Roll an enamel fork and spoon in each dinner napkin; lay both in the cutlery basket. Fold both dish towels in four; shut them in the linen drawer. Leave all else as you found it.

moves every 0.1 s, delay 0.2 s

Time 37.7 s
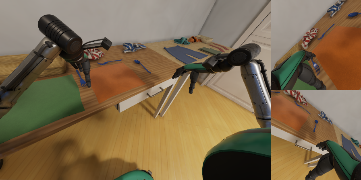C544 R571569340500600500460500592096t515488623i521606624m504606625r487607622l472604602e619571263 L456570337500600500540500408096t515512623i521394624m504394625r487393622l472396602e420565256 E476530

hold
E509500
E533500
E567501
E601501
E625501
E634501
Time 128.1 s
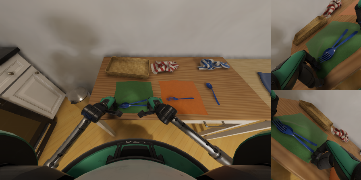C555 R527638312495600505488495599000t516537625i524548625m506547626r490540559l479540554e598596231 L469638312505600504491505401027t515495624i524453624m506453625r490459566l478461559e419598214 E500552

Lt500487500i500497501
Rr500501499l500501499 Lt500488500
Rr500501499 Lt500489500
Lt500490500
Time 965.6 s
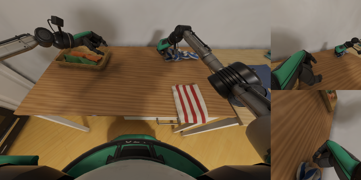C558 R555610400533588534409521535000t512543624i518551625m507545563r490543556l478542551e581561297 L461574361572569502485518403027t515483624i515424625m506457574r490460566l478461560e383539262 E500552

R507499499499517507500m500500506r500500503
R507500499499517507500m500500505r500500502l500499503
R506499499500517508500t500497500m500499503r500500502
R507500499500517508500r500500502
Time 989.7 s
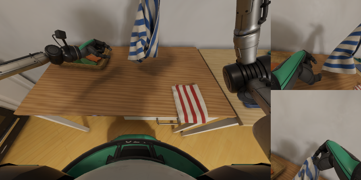C558 R517514366457579544499450587000t513540622i517554624m506545563r490543556l478541551e587554298 L468577356588546507500515401022t515479624i515427625m506456574r490460566l479461560e382544259 E500552

R500494500 L513509490497494483500
R500494500 L513508491497494483500
R500494499 L514508491497494483500
R500493499 L516506491498494483500
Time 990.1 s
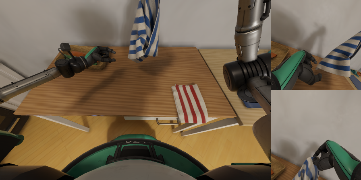C558 R517512366457579544499450587000t513540622i517554624m506545563r490543556l478541551e586553298 L474580353596525513511510401023t515479624i515427625m506456574r490460566l478461560e384557254 E500552

R500493500 L518507491500495483500
R500492500 L520507491501495484500
R500491499 L521506491502494484500
R500490499 L522504492503494483500
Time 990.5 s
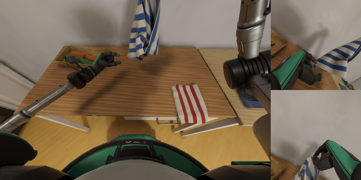C558 R516509366457579544499450587000t513540622i517554624m506545563r490543556l478541551e586551299 L481582350598503520520505402023t515479624i515427625m506456574r490460566l478461560e392576247 E500552

R501490499 L522504492503494483500
R501490499 L523504492503494483500
R501490500 L523503492502494483500
R500490500 L523501494502495483500
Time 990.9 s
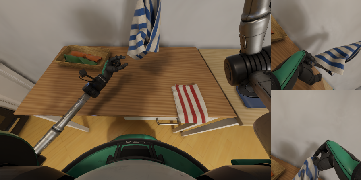C558 R517505366457579544499450587000t513540622i517554624m506545563r490543556l478541551e585548300 L489583347594479528529503404023t515479624i515427625m506456574r490460566l478461560e413596236 E500552

R500490500e501491502 L523497497504496484500
R500490500 L524494499506497484500
R500491500 L525491500506497484500
R500491500 L524489501506498485500e546497502
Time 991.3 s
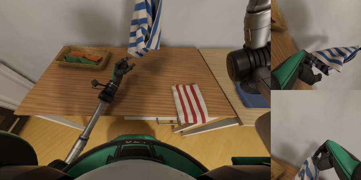C558 R517501366457579544499450587000t513540622i517554624m506545563r490543556l478541551e584545301 L498582345584457532536500407023t515479624i515427625m506456574r490460566l478461560e440605228 E500552

R500494500 L515492500504499490500e525497504
Le508499502
L500500500
hold
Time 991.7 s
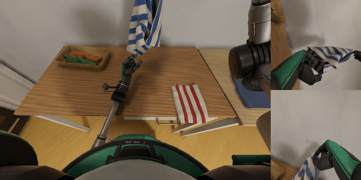C558 R517499366457579544499450587000t513540622i517554624m506545563r490543556l478541551e583542302 L505578345574441531538500408023t515479624i515427625m506456574r490460566l478461560e458605228 E500552

hold
hold
hold
hold
hold
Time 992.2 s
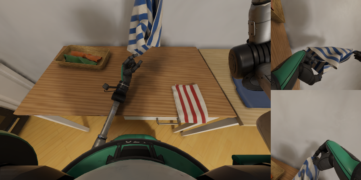C558 R517498366457579544499450587000t513540622i517554624m506545563r490543556l478541551e583542302 L506578345575441531538500408023t515479624i515427625m506456574r490460566l478461560e459605228 E500552

hold
R500499500500501500500 L499500500t500499500
R500499499500505500500 L498500502500499500500
R499499498500509500500 L496501505t501494499i500505499m500500499r500500499l501500499e494501504
R499499497500511500500 L495501506499499501500t500498500i499501500m499500500r500501500l501500500e491501507
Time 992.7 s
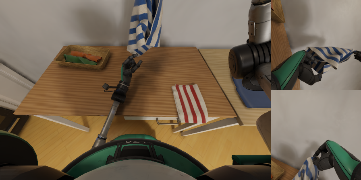C558 R517498366457579544499450587000t513540622i517554624m506545563r490543556l478541551e583542302 L506578345575441531538500408023t515479624i515427625m506456574r490460566l478461560e459605228 E500552

R499498498500511500500 L495502507t500498500i500502500m499500500r500500499e491501507
R499498498500511500500 L496501506t501493499i501507499m500500498r500500498l500500499e494500506
R499498498500511500500 L496501506500499501500t500499500i500501500m501500500r500499500l500501500e495501506
R500498498500511499500 L496501506t500494499i500506499m501500499r500500499l500500499e495501506
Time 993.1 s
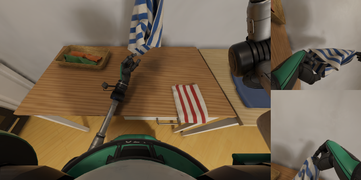C558 R517498365463578550511450586000t513540622i517554624m506545563r490543556l478541551e582540303 L504579348575442532539500408019t515476624i515429625m506456574r490460566l479461559e456606230 E500552

R500498498500511499500 L496502506t499504501i499497501m500500502r500500501l500500501e495501506
R499499498500511500500 L496502506e496500505
R499498498500511500500 L496502506499499501500r500500501e498499504
R500499498500511500500 L496501506e498500504
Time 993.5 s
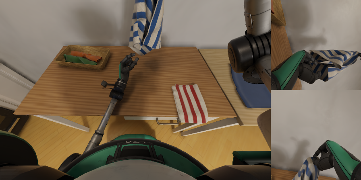C558 R517498365472579555524450583000t513540622i517554624m506545563r490543556l478541551e579537304 L502579350575443533540500408012t515472624i515433625m507457573r490460565l479461559e454606233 E500552

R500498498500511500500 L496501506e498500504
R499499498500511500500t504512496 L496502506500499500500e499500504
R499498498500511499500 L496501506500499501500e500499504
R499499498500511499500 L495501505500499501500
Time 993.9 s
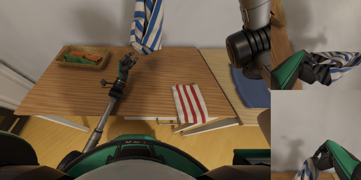C558 R517497364481578559537450578000t513540622i517554624m506545563r490543556l478541551e575534305 L500580353575444534541500409018t515476624i515430625m506457574r490460566l479461560e453606235 E500552

R499499498500511500500 L495501505
R500498498500511500500 L496502506499499500500
R499498498500511500500e497481499 L496502506499499501500
R498498498500511500500e511459493 L496501506
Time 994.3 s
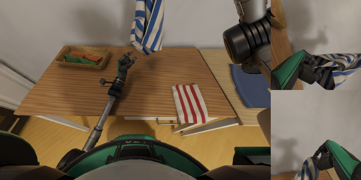C558 R517497364490578561549450572000t513540623i517554624m506545563r490543556l478541551e571530305 L499581355575444535542500409018t515476624i515430625m506457574r490460566l479461560e453606236 E500552

R500498499500510500500e516451489 L496501505
R502498499500507500500 L497501503
R501499499
hold
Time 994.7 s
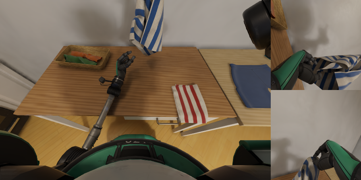C558 R517497363500578562559450563000t513540623i517554624m506545563r490543556l478541551e573517303 L497582358575445536543500410018t515476624i515430625m506457574r490460566l479461560e452606238 E500552

hold
hold
hold
hold
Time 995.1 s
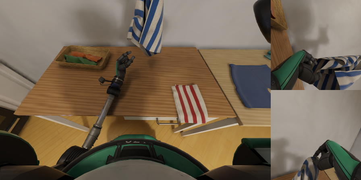C558 R517497363501578562561450562000t513540623i517554624m506545563r490543556l478541551e574515303 L497582358575445536543500410018t515476624i515430625m506457574r490460566l479461560e452606239 E500552

hold
hold
hold
hold
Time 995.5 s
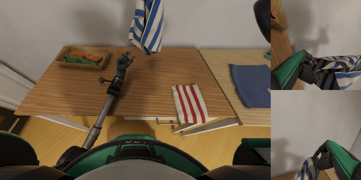C558 R517497363501578562561450562000t513540623i517554624m506545563r490543556l478541551e574515303 L497582358575445536543500410018t515476624i515430625m506457574r490460566l479461560e452606239 E500552

hold
hold
hold
hold
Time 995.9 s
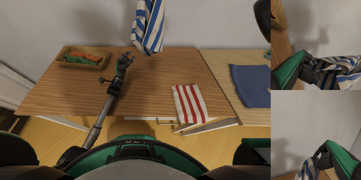C558 R517497363501578562560450562000t513540623i517554624m506545563r490543556l478541551e574515303 L497582358575445536543500410018t515476624i515430625m506457574r490460566l479461560e452606239 E500552

hold
hold
hold
hold
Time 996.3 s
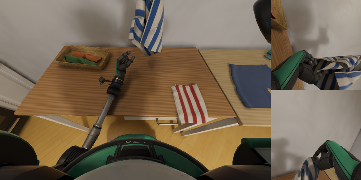C558 R517497363501578562560450562000t513540623i517554624m506545563r490543556l478541551e574515303 L497582358575445536543500410018t515476624i515430625m506457574r490460566l479461560e452606239 E500552

hold
hold
hold
hold
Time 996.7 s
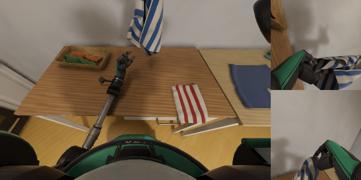C558 R517497363501578562560450562000t513540623i517554624m506545563r490543556l478541551e574515303 L497582358575445536543500410018t515476624i515430625m506457574r490460566l479461560e452606239 E500552

hold
hold
hold
hold
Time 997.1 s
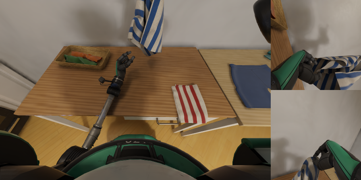C558 R517497363501578562560450562000t513540623i517554624m506545563r490543556l478541551e574515303 L497582358575445536543500410018t515476624i515430625m506457574r490460566l479461560e452606239 E500552

hold
hold
hold
hold
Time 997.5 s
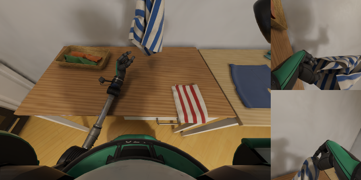C558 R517497363501578562560450562000t513540623i517554624m506545563r490543556l478541551e574515303 L497582358575445536543500410018t515476624i515430625m506457574r490460566l479461560e452606239 E500552

hold
hold
hold
hold
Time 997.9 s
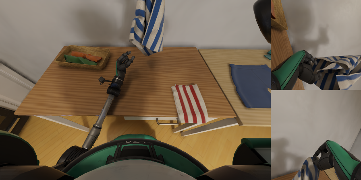C558 R517497363501578562560450562000t513540623i517554624m506545563r490543556l478541551e574515303 L497582358575445536543500410018t515476624i515430625m506457574r490460566l479461560e452606239 E500552

hold
hold
hold
hold
